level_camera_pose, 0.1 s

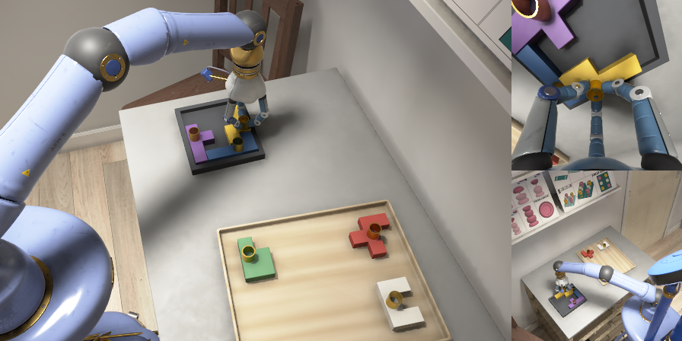R -18 814 779, -4 100 -2, 71 4 70, 18, tips 0 -20 145, 15 8 144, -14 7 144. Base. Camera 864, 1 79 61, 100 -1 0
R495703445496600498571504570018t500500500i500500500m500500500 B500500500

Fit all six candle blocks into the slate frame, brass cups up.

R495704445496600498571504570004t500514493i488492494m511490493
